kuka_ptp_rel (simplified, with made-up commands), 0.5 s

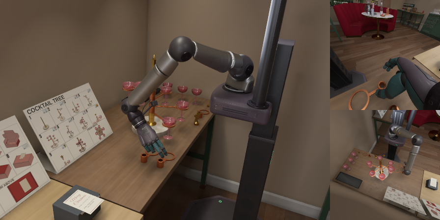R joints -55 73 -26 79 59 82 -122, 297 319 93, -36 -35 -86, -70 71 0, 66, tips 15 6 125, 24 88 125, 7 88 126, -10 40 66, -22 39 60. Torso joints 783. Base. Camera -151 1326 775, 37 -84 -41, -90 -42 6

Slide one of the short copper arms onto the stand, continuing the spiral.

PTP_REL {A1 0.41, A2 1.32, A3 0.41, A4 -0.94, A5 0.18, A6 -0.51, A7 -0.21}
GRIP(66.9)
SET_torso({t1 -2.7})
